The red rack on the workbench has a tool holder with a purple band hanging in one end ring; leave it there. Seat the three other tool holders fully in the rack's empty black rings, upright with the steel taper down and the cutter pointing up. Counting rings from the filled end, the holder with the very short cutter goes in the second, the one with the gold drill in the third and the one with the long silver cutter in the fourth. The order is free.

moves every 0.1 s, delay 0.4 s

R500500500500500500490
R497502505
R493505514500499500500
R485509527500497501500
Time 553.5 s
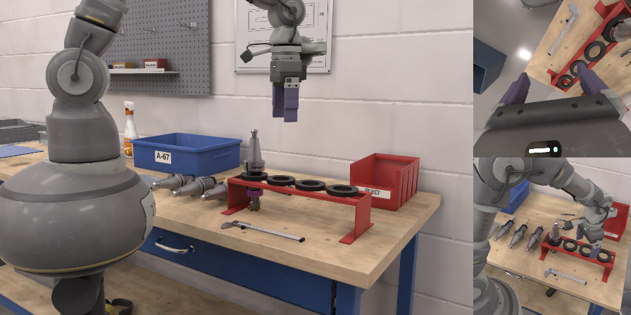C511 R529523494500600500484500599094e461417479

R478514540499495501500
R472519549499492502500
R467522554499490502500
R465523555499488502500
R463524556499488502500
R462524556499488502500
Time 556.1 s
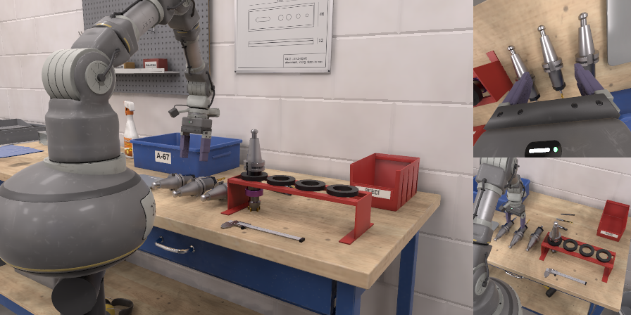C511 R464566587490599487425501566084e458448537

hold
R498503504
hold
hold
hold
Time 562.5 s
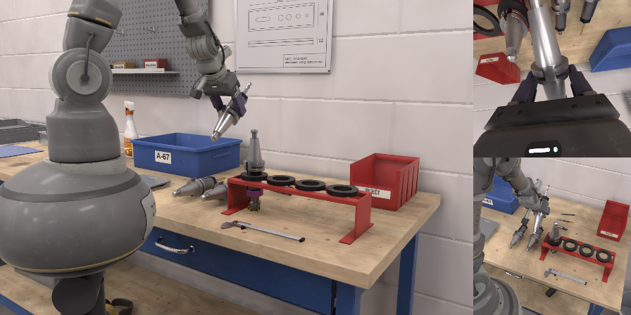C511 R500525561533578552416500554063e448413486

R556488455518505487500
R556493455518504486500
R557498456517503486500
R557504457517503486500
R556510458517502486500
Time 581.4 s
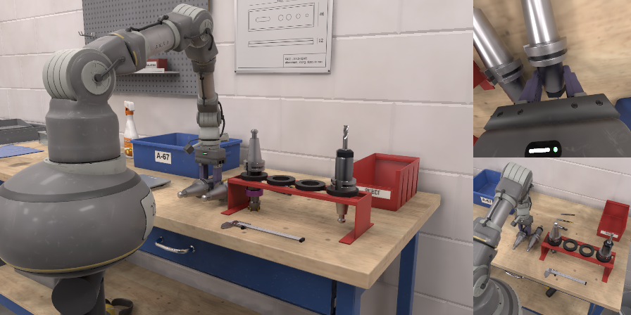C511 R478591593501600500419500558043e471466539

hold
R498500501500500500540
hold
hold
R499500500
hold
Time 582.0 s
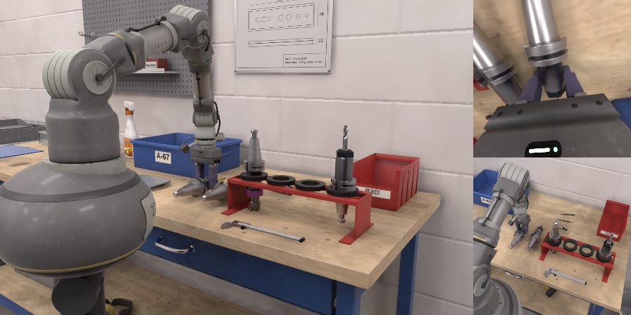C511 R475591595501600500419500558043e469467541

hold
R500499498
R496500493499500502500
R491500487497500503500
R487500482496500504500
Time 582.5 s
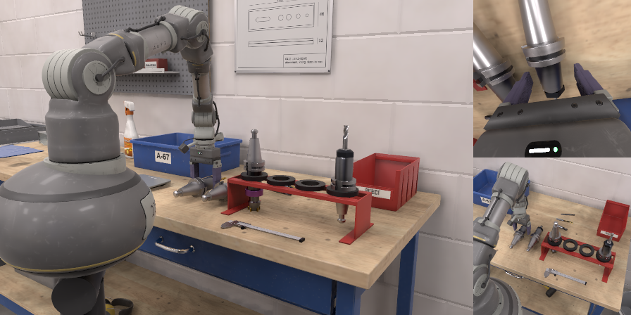C511 R474591595501600500419500558083e468467542

R485500481496500504500
R489500486497500503500
hold
hold
hold
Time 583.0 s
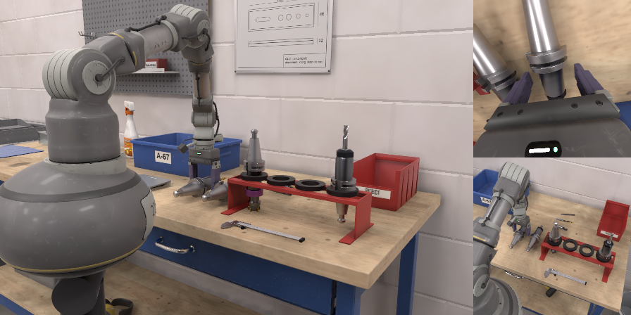C511 R473591592498600498419500558083e469466541

hold
R500499500500500500460
R500499500500500500460
R500499500500500500460
hold
R500500500500500500460
R499500500500500500460
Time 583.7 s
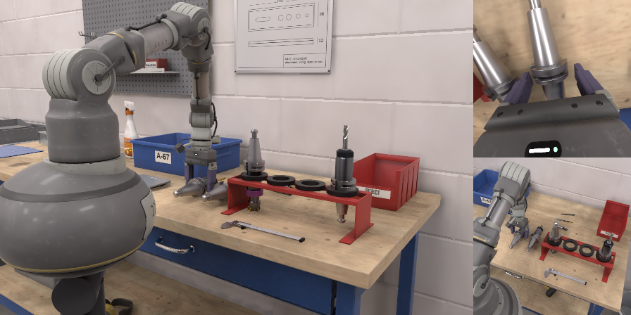C511 R470591588496600495419499558083e469465540

R500500500500500500490
R500500500500500500490
R500496500500500500490
R500488500
R500476500
R500461500
R499456499
R499456500
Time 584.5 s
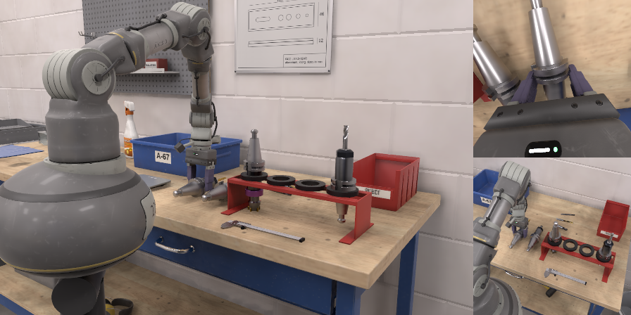C511 R470591588495600495419499558063e469465540

R499466500
hold
hold
R500494500
hold
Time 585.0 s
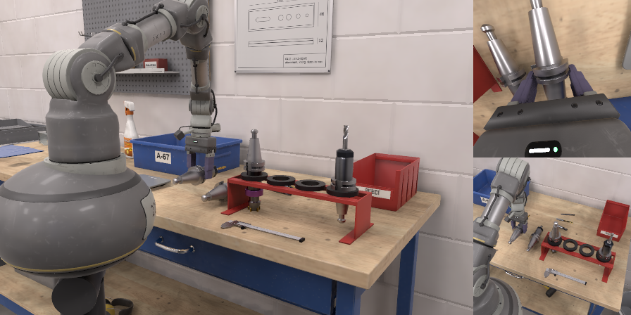C511 R470579588496600496419499558063e468456536

hold
hold
hold
R502488496500499499500
R506478492502498498500
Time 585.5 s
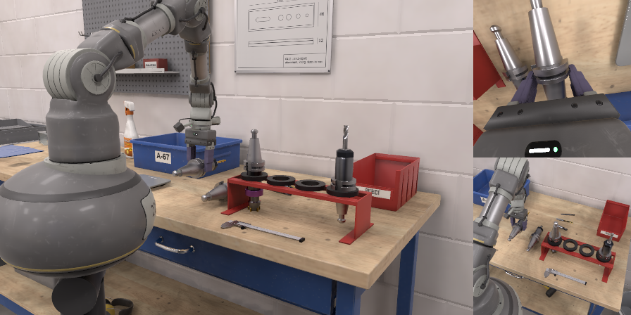C511 R470575589496600495419499558063e468453534

R513465486506496496500
R518455481511495493500
R522449478514494491500
R524447475517494489500
R525447474518494488500
R527448472519495488500
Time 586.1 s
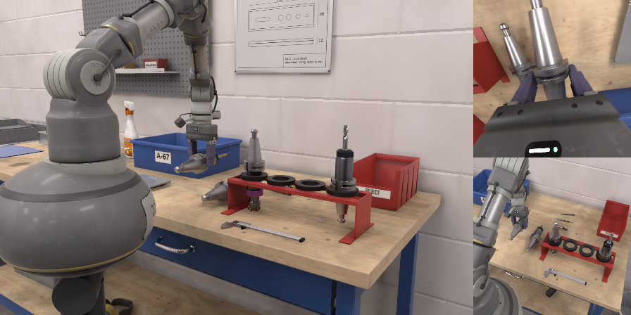C511 R473569586499600499417499556063e467449531

R528448471519495489500
R529449470519496489500
R530450469519496489500
R532451469520497489500
R533453468520498489500
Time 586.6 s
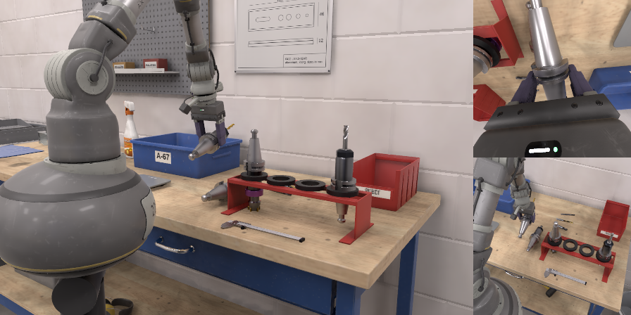C511 R483549577513596525413499549062e461428513

R536455466521499489500e489486452
R537459465521499489500e491489458
R538462464521499489500e493493465
R540466462521500490500
R543471461521501490500
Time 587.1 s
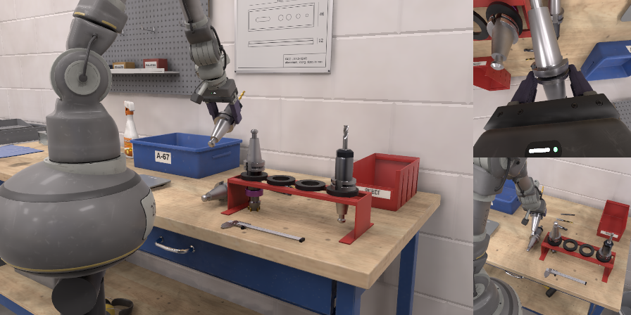C511 R496530565525582552410499544063e455416491

R546477460521502489500
R548484461521502489500
R549493461521503489500
R550501462521504489500
R549510464520505489500
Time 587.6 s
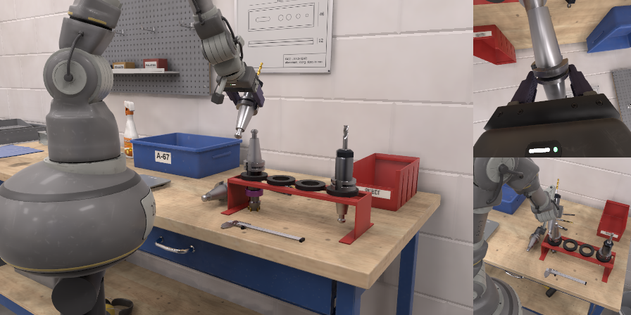C511 R512517551534559573410499543063e454413476

R547518467520506488500
R544525470520507488500
R541530473519508488500
R536533477517508490500
R531535480514508491500
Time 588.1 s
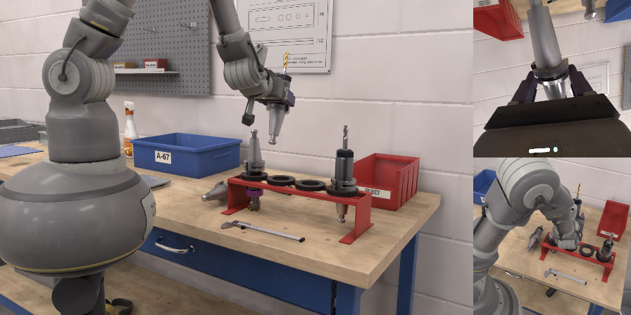C511 R532516536545530584412500547063e471422466

R523532486510507494500
R515526491506505496500
R508515496
hold
R500500500501501500500
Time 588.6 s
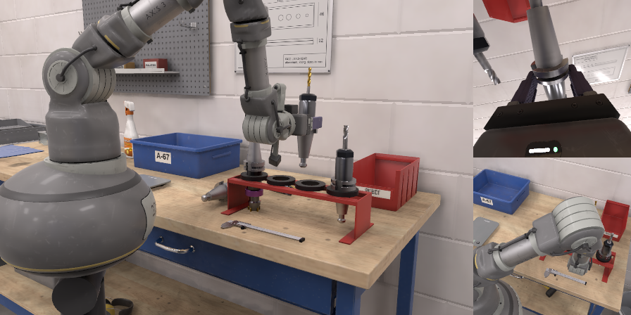C511 R548529526556502583417500556063e495446456

hold
hold
hold
R499506500502500498500
R499516501
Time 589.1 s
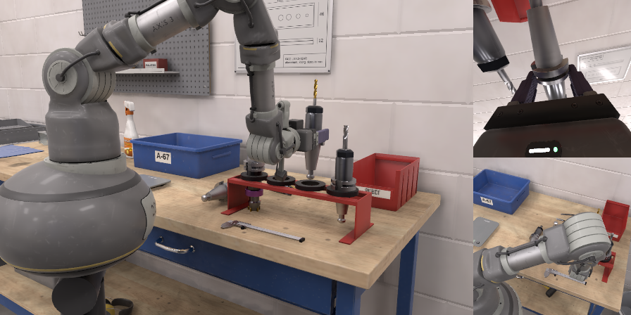C511 R552535525559498581419500559063e501456454

R499529500503500497500
R498538499503500497500
R497543499
R497544499
R498538500501500499500
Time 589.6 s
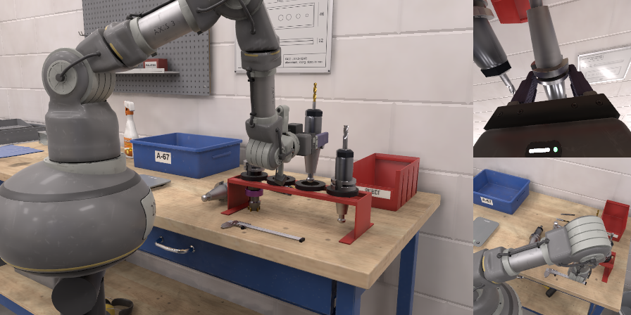C511 R552539525559497581419500559063e502459454

R498530500
R499521499
R499515499
R499508500
hold
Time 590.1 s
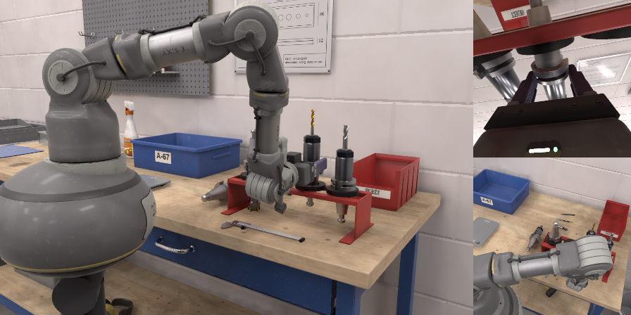C511 R551556525559494581419501559063e509477454

hold
hold
R499499500501500500514
R499499500501500500512
hold
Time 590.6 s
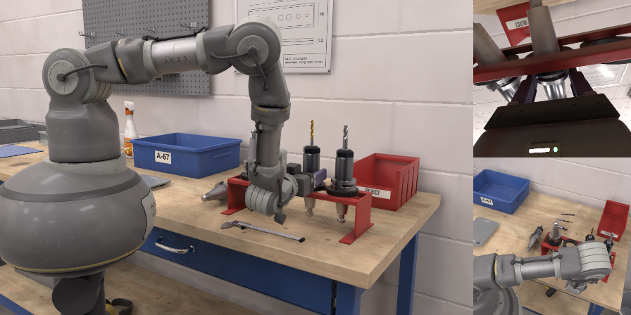C511 R551561525559494581419501559063e510484454

hold
R499500498
R496499494
R491497488
R485494480
R480492474
R480492474
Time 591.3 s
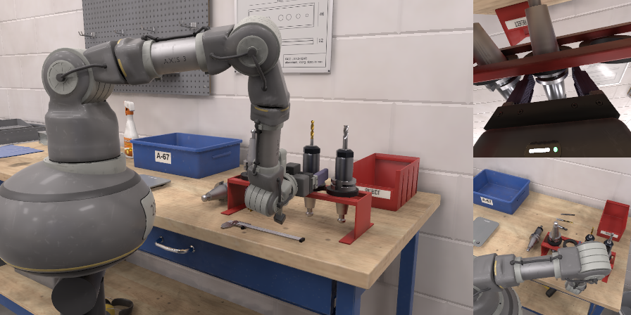C511 R551561525559493581419500559075e510484454

R483492478
R490495486
hold
R498499497
hold
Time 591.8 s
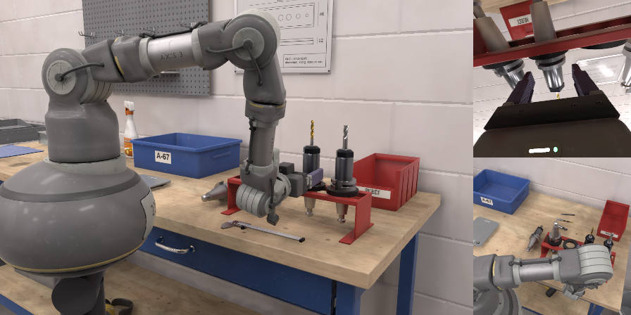C511 R545559517559493581419500559075e508481449

hold
hold
R493494503498497500509
R486489507496493502500
R478486511492490504500
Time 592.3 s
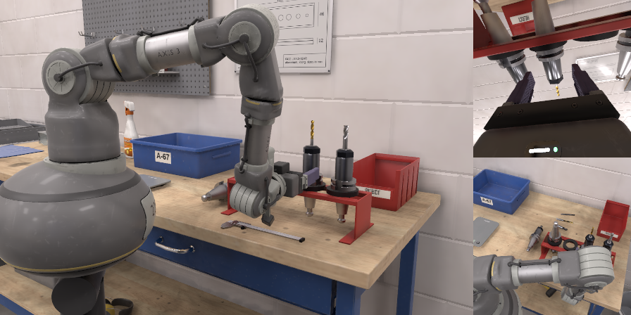C511 R543558514559493581419500559075e508480447

R473486514488487507500
R470488516485486508500
R467489517482486509500
R465491517480487509500
R463493517479488509500
R462495518478489509500
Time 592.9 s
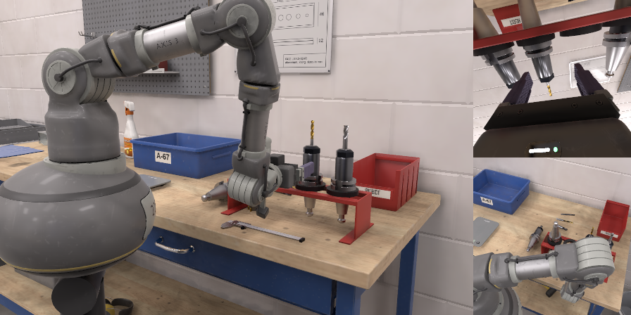C511 R537554516551501586414501551084e506471450

R462496518478490508500
R462498519477491508500
R461499519476492507500
R461501520476494507500
R461502521475496507500
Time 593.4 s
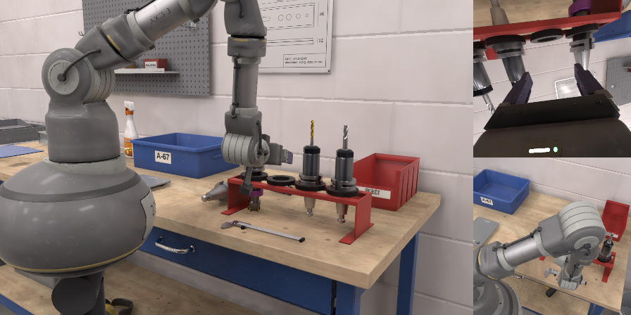C511 R523551523534530589406502535084e498450460

R462504522475497507500
R463505522475498507500
R464507523475500507500
R466508524475501506500
R467510525475501506500
